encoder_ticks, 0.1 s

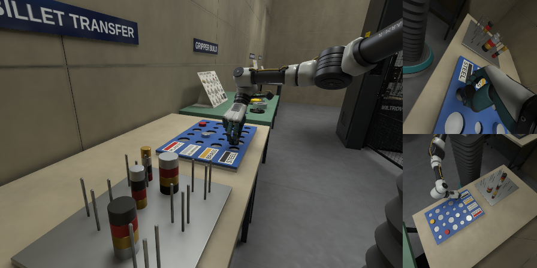R joints 14 61 53 96 -88 -97, 325 -600 53, 0 1 -100, 47 88 1, 30, tips 15 24 124, 24 67 125, 6 71 125, -10 43 56, -22 42 51. Torso joints 457. Base. Camera 406 158 339, 7 -94 -34, -100 -8 3
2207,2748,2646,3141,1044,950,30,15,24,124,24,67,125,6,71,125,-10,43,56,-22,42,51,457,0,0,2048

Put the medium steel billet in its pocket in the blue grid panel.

2225,2732,2621,3114,1039,933,15,17,51,115,22,54,121,5,56,120,-11,42,56,-21,42,51,457,0,0,2048
